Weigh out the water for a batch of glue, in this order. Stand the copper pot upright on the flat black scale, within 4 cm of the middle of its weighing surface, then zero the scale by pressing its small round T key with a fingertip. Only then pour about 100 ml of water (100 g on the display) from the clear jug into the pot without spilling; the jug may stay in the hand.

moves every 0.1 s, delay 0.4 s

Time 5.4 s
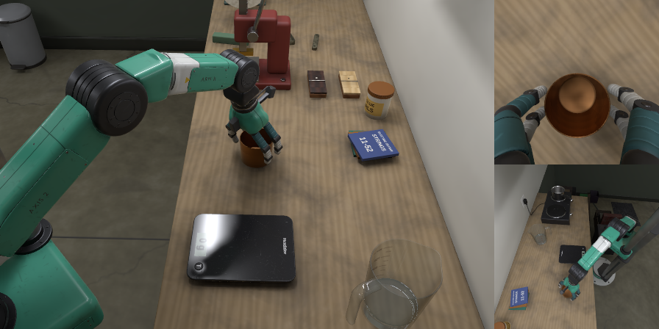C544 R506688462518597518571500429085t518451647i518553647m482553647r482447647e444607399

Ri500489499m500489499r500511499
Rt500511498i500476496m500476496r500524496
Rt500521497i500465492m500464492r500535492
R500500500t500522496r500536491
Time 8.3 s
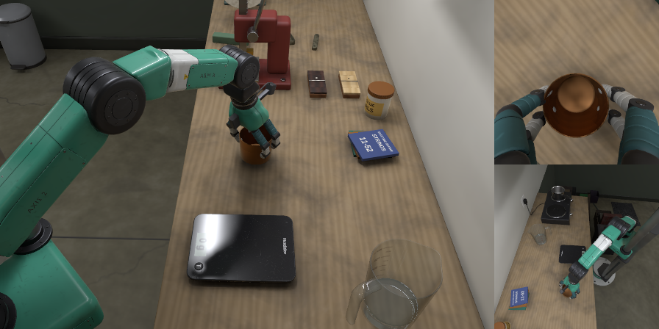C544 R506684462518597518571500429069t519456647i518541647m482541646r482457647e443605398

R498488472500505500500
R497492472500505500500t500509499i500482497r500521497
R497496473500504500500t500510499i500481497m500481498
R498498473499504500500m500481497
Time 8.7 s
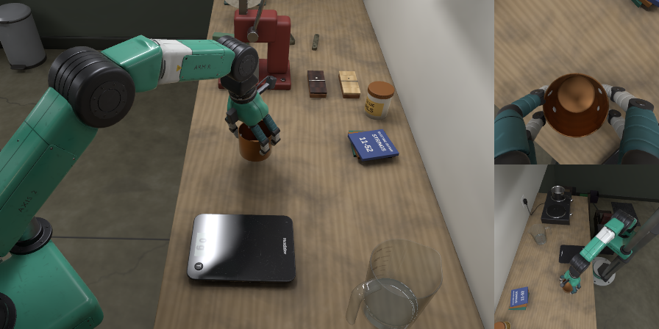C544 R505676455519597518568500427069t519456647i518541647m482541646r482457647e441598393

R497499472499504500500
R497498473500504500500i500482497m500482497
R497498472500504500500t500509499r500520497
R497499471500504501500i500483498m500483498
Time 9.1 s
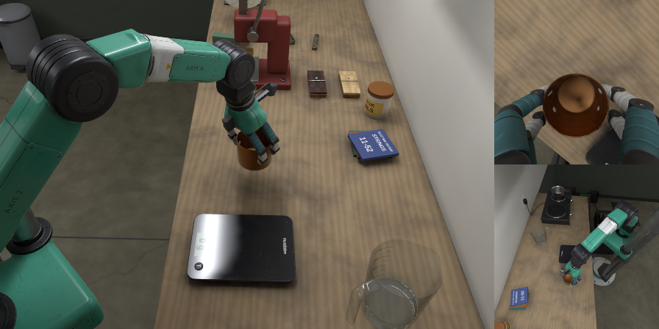C544 R505673443520596517563500423069t519456647i518541647m482541647r482457647e438589386

R497500471500504501500
R497499471499504500500t499508500m501484498r501519498
R497499471499505500500
R497499471500505500500i501484498
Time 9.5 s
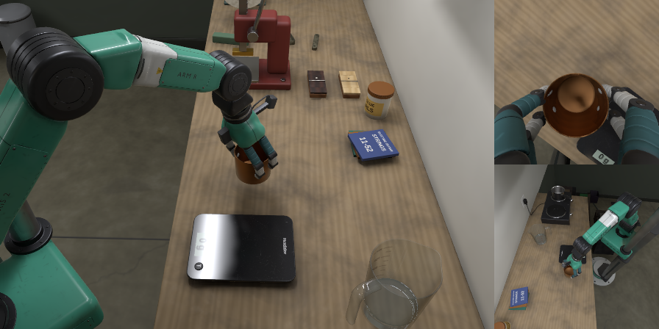C544 R503673432521596516559500419069t519456647i518541646m482541647r482457647e436583380

R498500470500504500500
R498500470500504500500t500510500i501482498m501482498r501521497
R498499471500505500500t500510499i501481497
R497500472499505500500m501481497r501522496
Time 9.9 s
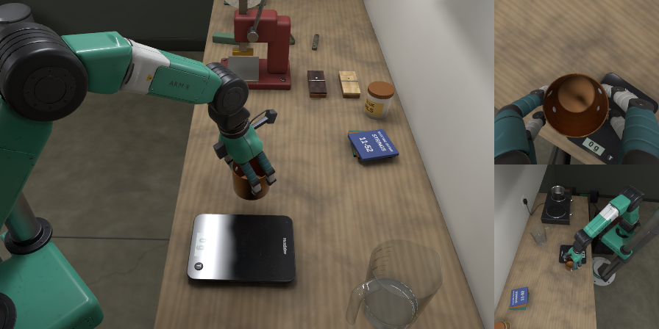C544 R502673419522597514553500415070t518455647i518541647m482541647r482457647e433579373

R497502471499505500500
R497505470500505500500r501521497
R497507470500505500500i501482497m501482497r501520497
R497510473500504500500t500508500i501483498m501483498r501519498
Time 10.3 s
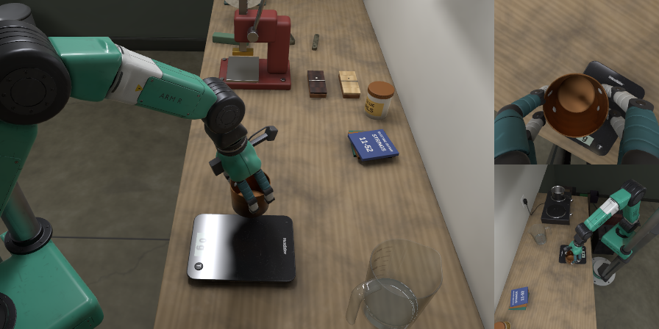C544 R501672407523597513548500412069t519456647i518541647m482541647r482457647e431575367

R498512480i501483498m501484498
R499512487i501484498m501484498r501518498
R499511494i501483498r501519498
R499511497499501500500t499509499i501482497m501482497r501521497
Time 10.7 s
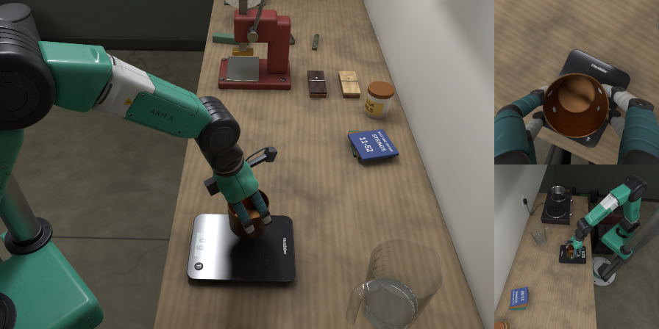C544 R500675395524596511542500409069t519456647i518541647m482541647r482458646e429572361

R500507498
R500503499500500500500
R500499500
R500499500
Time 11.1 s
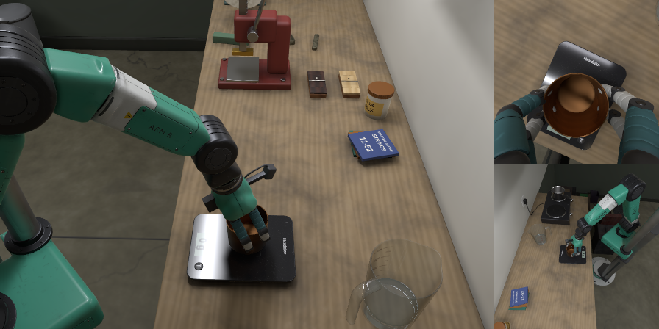C544 R500680390524596511541500409070t519456647i518541647m482541647r482457647e430572359

Ri501483498m501483498r501520497
hold
hold
R500500500
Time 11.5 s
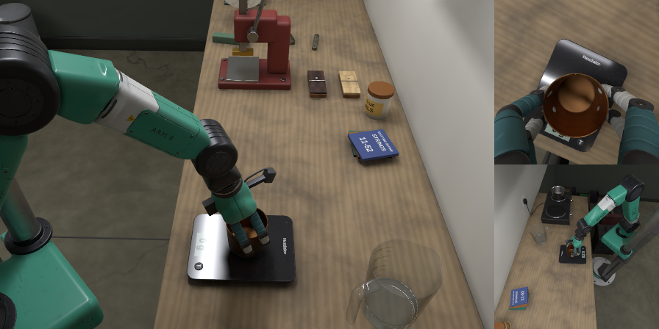C544 R500681390524597511541500409069t518456647i518541646m482541647r482457647e431573360

R500501500
R500502500
R500502500t500508500i501484498m501484498r501519498
R499502500
hold
R500501500t500509500i501483498m501483498r501520497
R500501500t500510500i501482498m501482498r501521497
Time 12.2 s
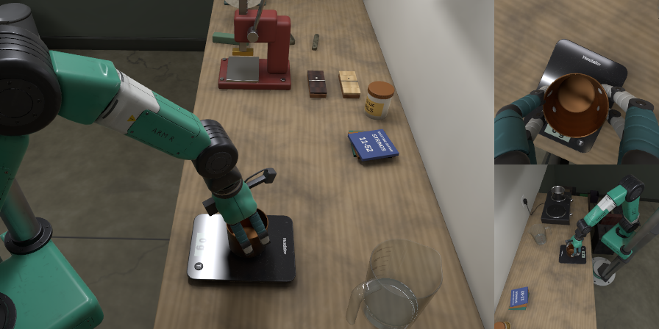C544 R500682390524597511540500409069t518456646i518541647m482541647r482457647e432573360

R500502500t500510499i501481497m501482497
R500502500i501481497m501481497
R500502500i501481497m501481497r501522496
R500502500i501481497m501482497
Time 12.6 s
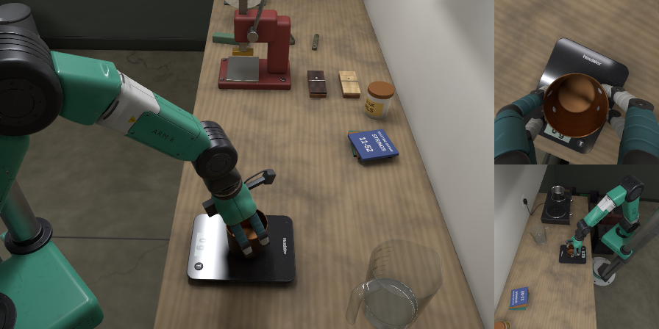C544 R500682390524597511541500409070t519456647i518541647m482541647r482457647e432573360

R500502500i501482497r501520497
R500502500t499508500i501483498m501483498r501519498
R500499500i501484498m501484498r501518498
Ri501484498m501484498r501518498
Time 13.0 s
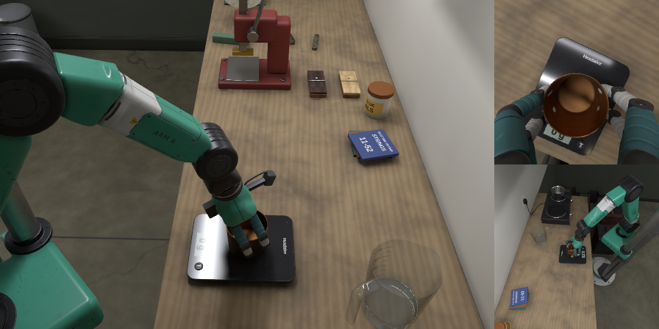C544 R500683390524597511540500409069t519456647i518541647m482541647r482457647e432574360

R500500500i501484498m501484498r501519498
Ri501484498m501484498r501519498
hold
hold
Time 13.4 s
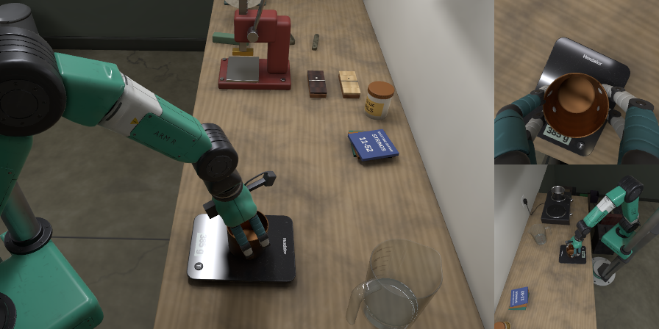C544 R500683390524597510540500409070t519456647i518541647m482541646r482457646e433574360

Rt500505500i501489499m501490499r501512499
Rt500501500i500497500m500498500r500503500
Rt500498500i500502500m500501500r500499500
Rt500496500i500504500m500503500r500497500
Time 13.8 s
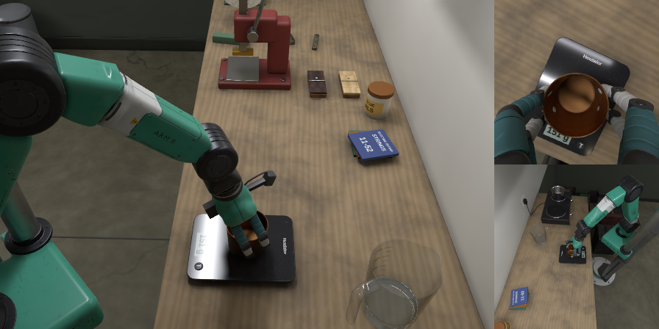C544 R500683390524597511540500409070t518456647i518541647m482541646r482457646e432574360

Rt500494500i500508500m500508500r500493500
Rt500485500i500518500m500519500r500483500
Rt500489500i500514500m500515500r500486500
Rm500509500r500492500
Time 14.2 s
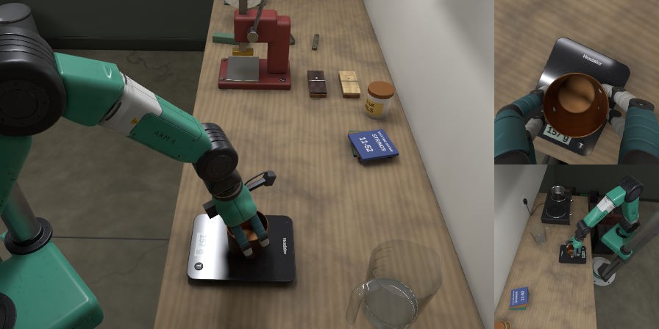C544 R500683390524597511540500409072t519454647i518543647m482543646r482456646e432574360

hold
hold
hold
Rm500499500
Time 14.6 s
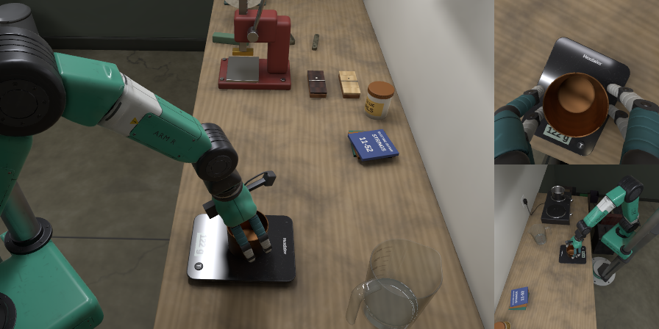C544 R500683390524597511540500409100t519441647i518557647m482558647r482442647e432574360

hold
hold
hold
hold
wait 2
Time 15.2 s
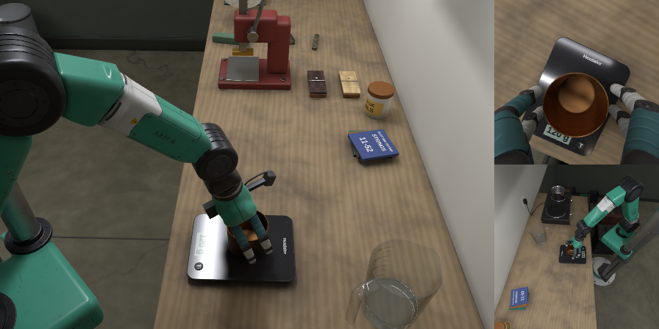C544 R500683390524597511540500409103t519440647i518559647m482559647r482441647e432574360

R500496500
R500491500
R500485500
R500482500
R500480500
R499480499
R497482498
R493485496
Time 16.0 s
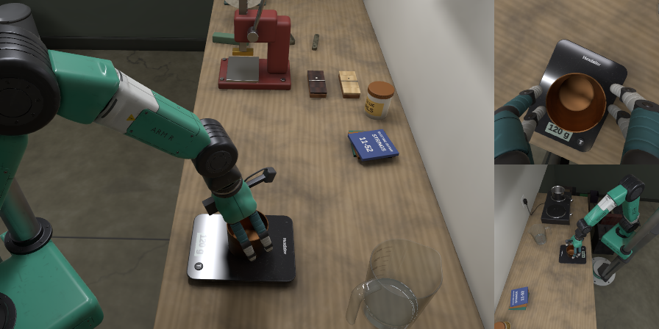C544 R500680390524597511540500409103t519440647i518559647m482559647r482441647e431572359

R486488493
R479491489
R477494487
R478497488
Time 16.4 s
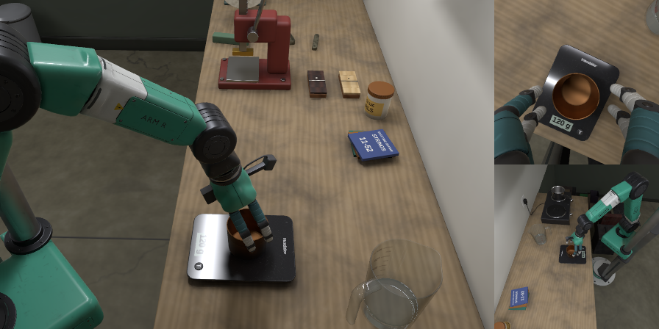C544 R499672390524597511540500409103t519440647i518559647m482559647r482441647e427570358

R479501489
R479503490
R479505490
R480506490
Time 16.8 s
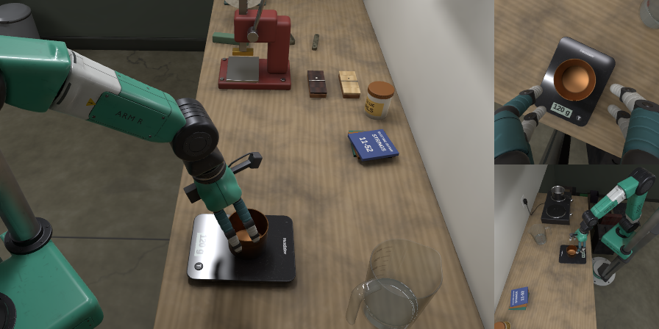C544 R492668386524596511540500409103t519440647i518559647m482559647r482441647e419566354

R482507490
R485507492
R489507494
R492506495
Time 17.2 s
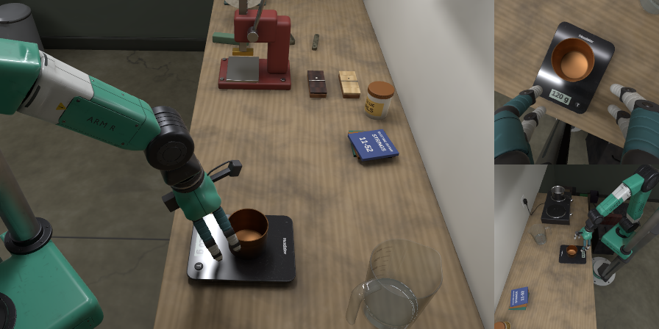C544 R483669381524596511540500409103t519440647i518559647m482559647r482441647e413563351

R496504497
hold
hold
hold
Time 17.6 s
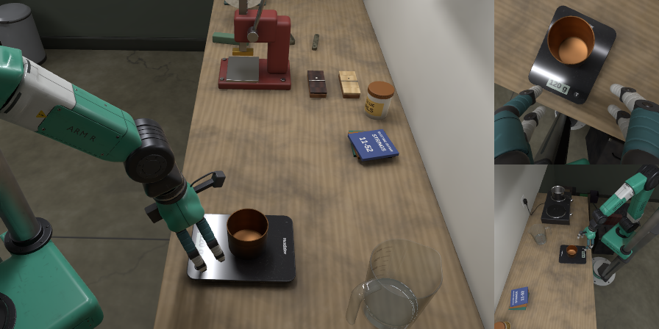C544 R477672378524596511541500409103t519440647i518559647m482559647r482441647e409562349

Rt500501500i500499500
Rt500516505i500494503m500494503r500506503
Rt500542507i500478508m500478508r500522508
Rt500566501i500462509m500462509r500539509
Rt500577484i500455505m500455505r500545505
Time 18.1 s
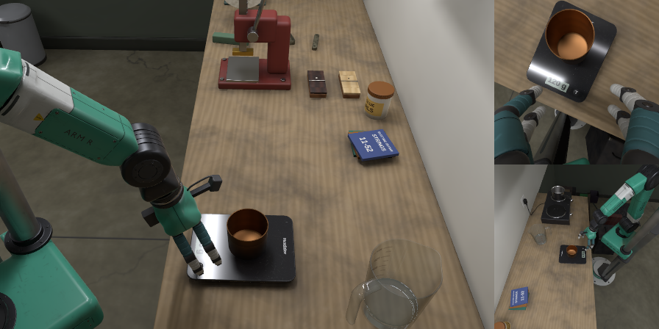C544 R476673377524597511540500409103t519440647i518559647m482559647r482441647e409562349

Rt500560478i500471502m500471502r500529502
Ri500486500m500486500r500513500
Rt500517489i500488499m500494499r500506499
Rt498510493i500479496m500493496r500507496
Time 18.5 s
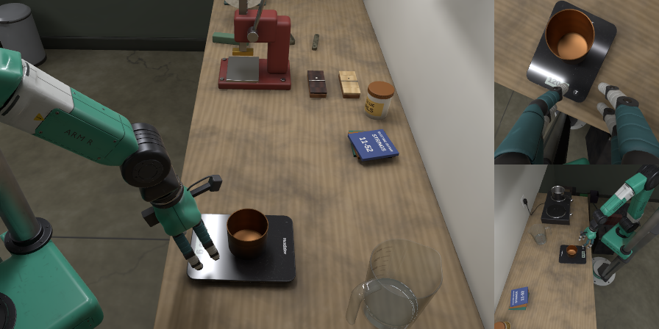C544 R476673377524597511540500409027t519493654i518535656m482535656r482465656e409562349

Rt493496500i500471484m500491485r500509485
Rt485485501i500476466m500496467r500504467
Rt484479501i500482457m500501459r500499459
Rt489481501i500489461m500504469r500496469
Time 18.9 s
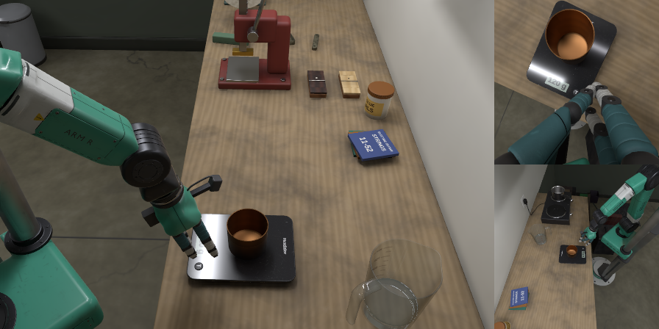C544 R476673377524597511540500409000t519523644i518532658m482513656r482487656e409562349

Rt497491500i500502479m500505482r500495482
Rt498497500i500505493
Ri500502497m500502497r500498496
Rt499500500
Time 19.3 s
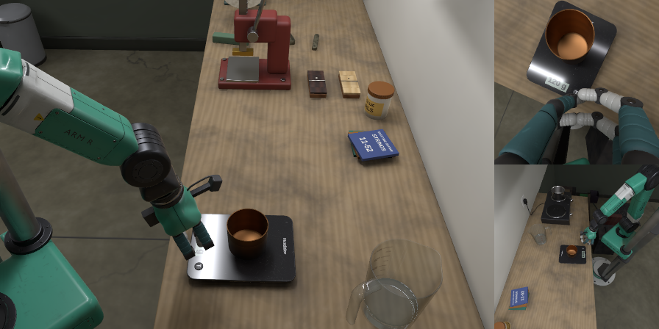C544 R476673377524597511540500409000t503504646i518508623m482507621r482493621e409562349

R500503500t500501500
R500506500m500500499
R499510500i500499499
R499513500
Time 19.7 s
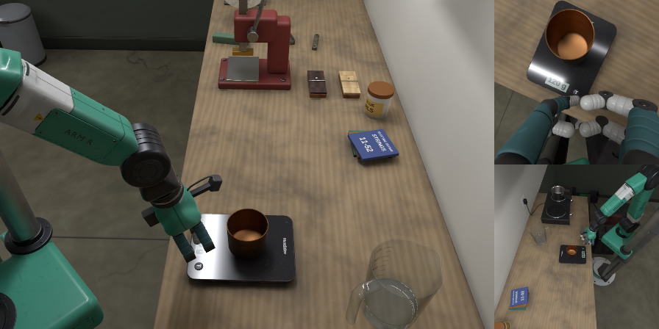C544 R476673377524597511540500409000t500498646i518512610m482511609r482489609e409562349

R499516500
R499519500
R499520500
R499520500
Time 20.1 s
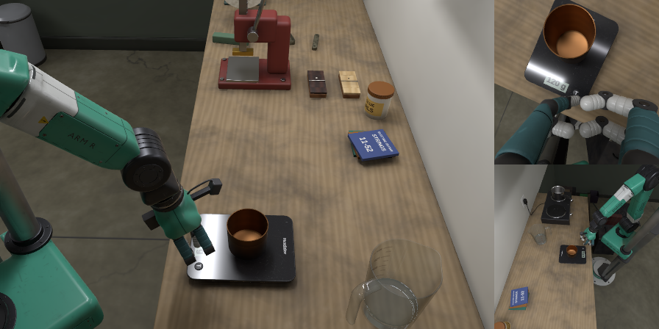C544 R476676377524597510540500409000t500500646i518512609m482511608r482489608e410562350

R499518500
R499515500
R500511500
R500508500
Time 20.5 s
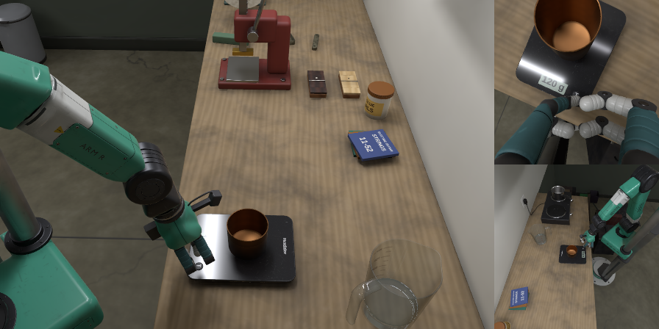C544 R476683377524597511540500409000t500500646i518511608m482511608r482489608e416564352

R500504500
hold
hold
hold
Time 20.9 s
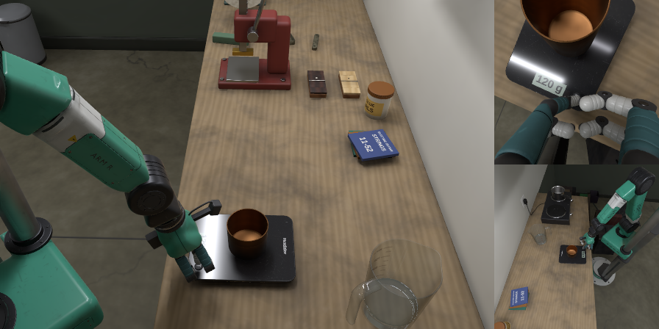C544 R475689377524597510541500409000t500500646i518511608m482511608r482489608e420566354

R500501500
hold
R500502500
R500502500
R500503500
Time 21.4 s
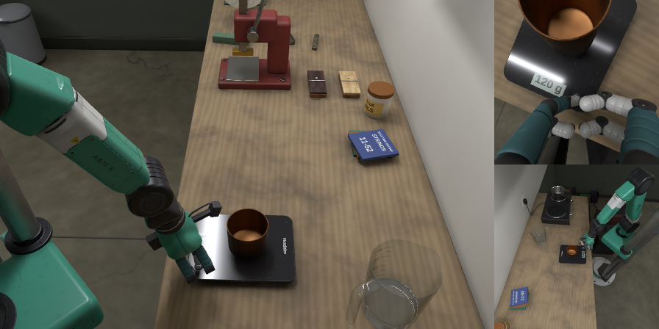C544 R475690377524597511540500409000t500500646i518511608m482511608r482489608e421567354

R500503500
hold
R500502500
R500502500t500500501
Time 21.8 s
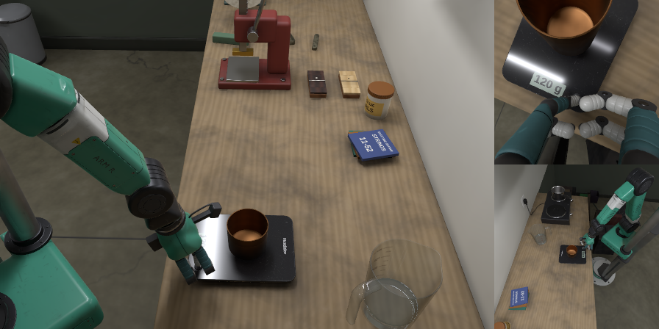C544 R475691377524597510540500409000t500500646i518511608m482511608r482489608e422567354

R501503500
R500503500
R500500500t500500501
hold
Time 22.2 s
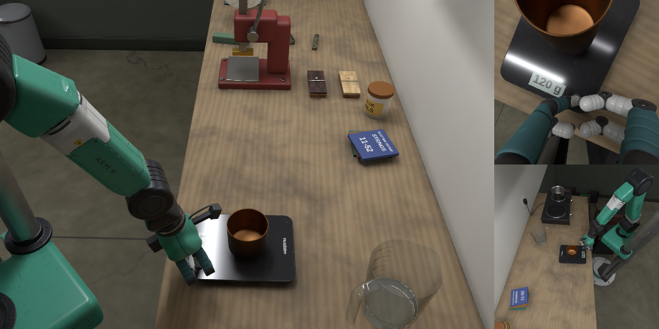C544 R475692377524597511540500409000t500500646i518511608m482511608r482489608e422567355

hold
hold
Rt500499500
hold
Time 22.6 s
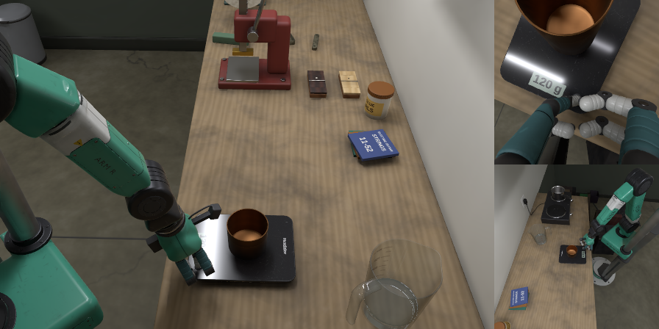C544 R475692377524597511540500409000t500501647i518511608m482511608r482489608e423567355

hold
R500496499
R500491499
R501486500
R501484500
R501482500
R500482500
R500488501
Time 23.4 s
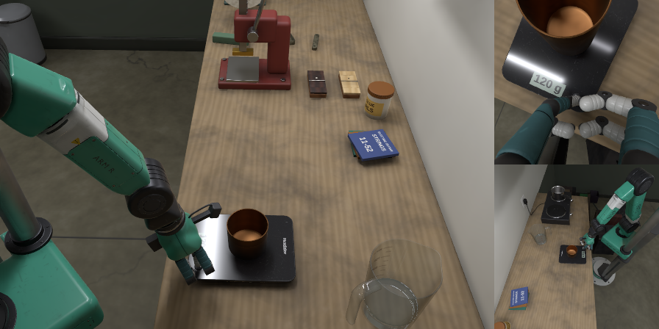C544 R475690377524597511541500409000t500500647i518511608m482511608r482489608e421567354

hold
R500500500
hold
hold
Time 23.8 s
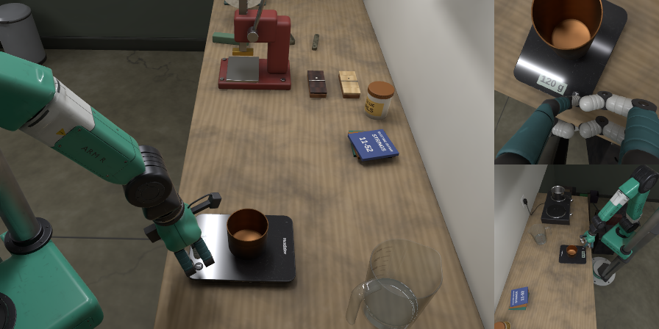C544 R475683377524596511540500409000t500500647i518511608m482511608r482489608e416564352

hold
hold
hold
hold
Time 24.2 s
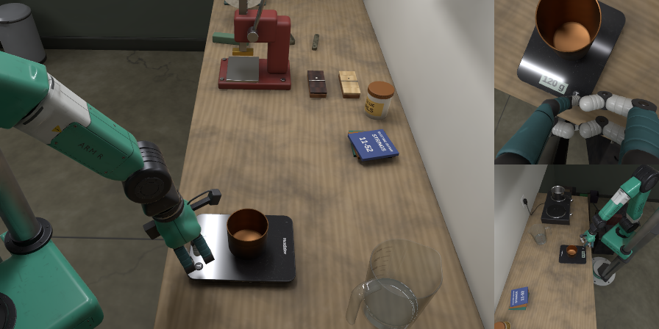C544 R475682377524597511540500409000t500500647i518511608m482511608r482489608e415564352

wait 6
Rt501497501i500500503m500501503r500499503
Rt505481506i500508519m500508519r500492519
Rt510456507i500530536m500531536r500469536
Rt514440501i500554534m500554535r500447535
Rt511452496i500550519m500550519r500450519
Rt506468492m500531504r500469504
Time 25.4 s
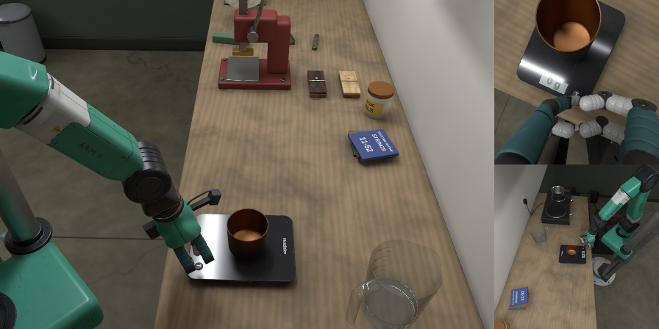C544 R475682377524597511540500409000t501498648i518511610m482511610r482489610e415564352

Rt505485495i500515498m500515498r500485498
hold
hold
R502498498501500499500r500498500
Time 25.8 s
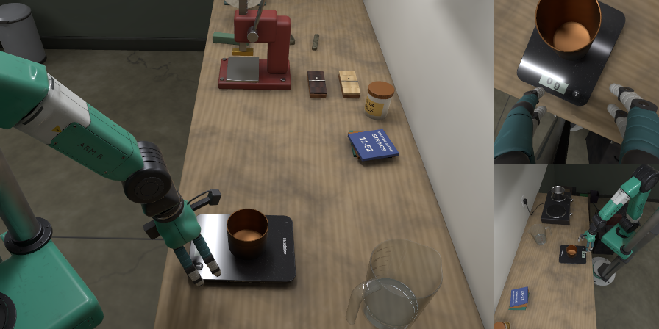C544 R475682377524597511540500409111t515437651i518564648m482564648r482436648e415564352

R505495495i500501500
R509491492501499498500
R512489490501499497500
R515487487502498496500
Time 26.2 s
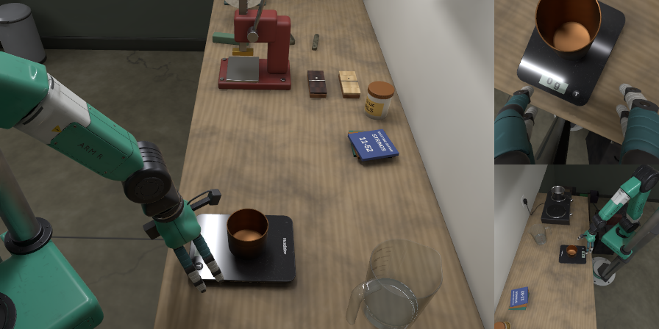C544 R475682377524597511541500409126t518426647i518573647m482573647r482427647e415564352

R517486485502498495500
R518487483502498494500
R518489484503499494500
R519490484503499494500
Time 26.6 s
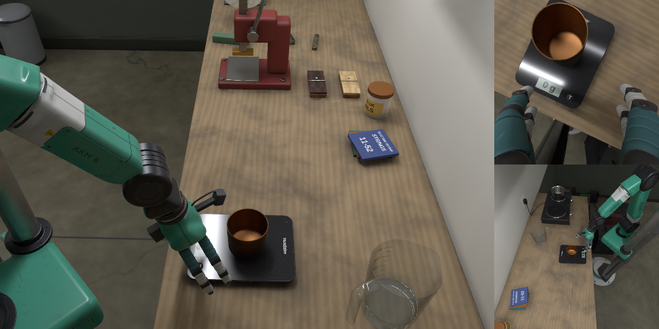C544 R479678374527595513541500409126t519426647i518574647m482573647r482426647e414563349

R520492484503499494500
R520495484503498493500
R520497484504499492500
R521498483504499491500
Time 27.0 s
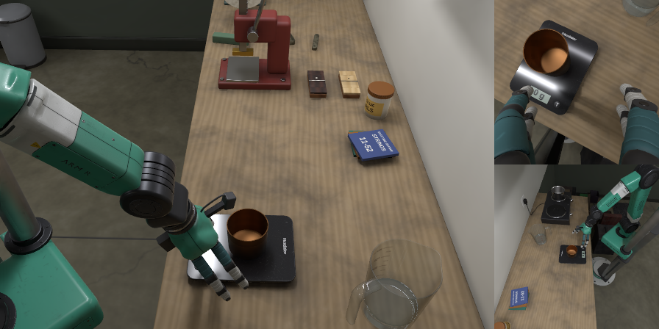C544 R487673367534592517544501410126t519426647i518574647m482574647r482426647e412562345

R522498482504500491500
R522499483505500490500
R522499484505500490500
R522499484505500489500
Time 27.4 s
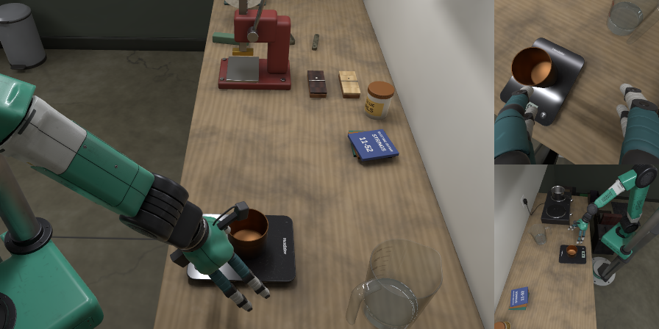C544 R496670361543587523545501411126t519426647i518574647m482574647r482426647e414563342

R523499483505501488500
R524499483506501488500
R523499485506501488500
R522499487505501488500
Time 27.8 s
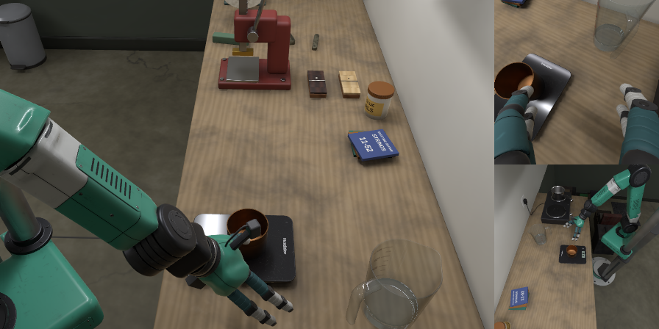C544 R505670354554579528545501411126t519426647i518574647m482574647r482426647e419564338

R521500489505502488500
R520502491505502488500
R519504491505502488500
R519506492505501489500
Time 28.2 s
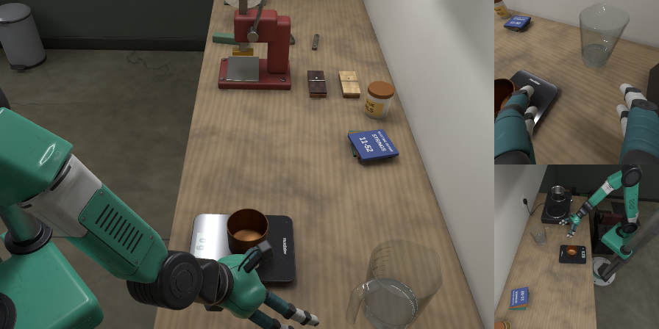C544 R515669348566567534544501410126t519426647i518574647m482574647r482426647e426568334

R519508493505501489500
R520509495505501489500
R520510496505502489500
R520509498505502490500
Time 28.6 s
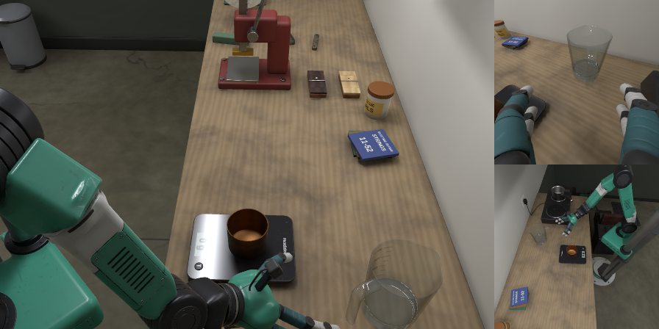C544 R523670344577553536542500409126t519426647i518574647m482574647r482426647e434572329

R520509500504501490500
R519507504504500491500
R518507506504500492500
R515505506503500494500
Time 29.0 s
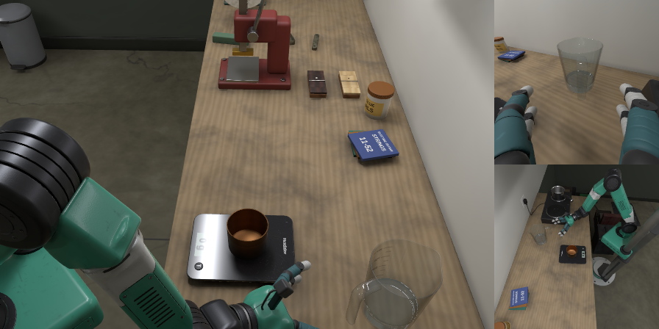C544 R532673342584538538541501409126t519426647i518574647m482574647r482426647e445580326

R511505505502500495500
R506502503
hold
hold
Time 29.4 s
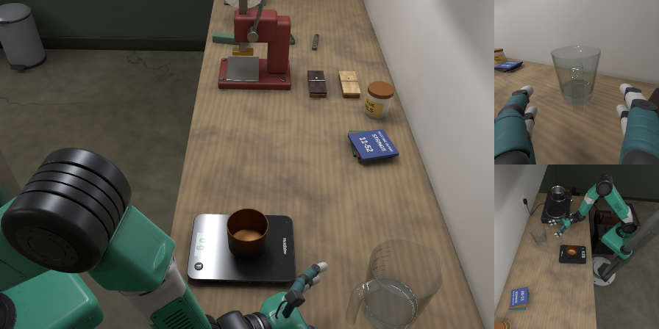C544 R540676344588526539540501409126t519426647i518574647m482574647r482426647e454589325

hold
R502501501
R505501503500500499500
R509501504501500498500
R512502505501500497500
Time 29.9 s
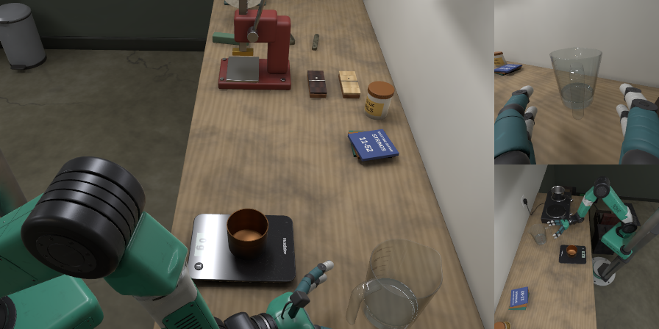C544 R542676345589522540541501409126t519426647i518574647m482574647r482426647e457593325

R514502506502500497500
R516503507502500496500
R518503508502500496500
R518503508501500496500
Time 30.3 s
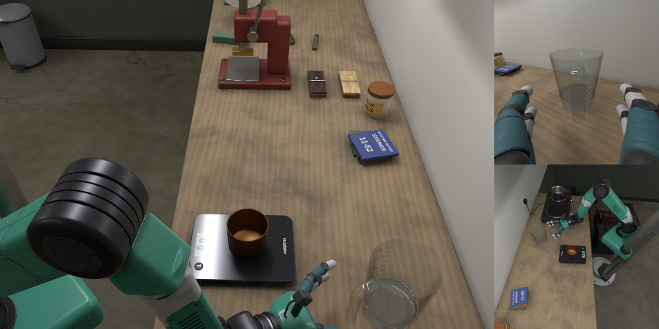C544 R544677346589521540541501409126t519426647i518574647m482574647r482426647e459594326

R518502507501500496500
R517503507502500496500
R515503506502500496500
R513502506501500497500
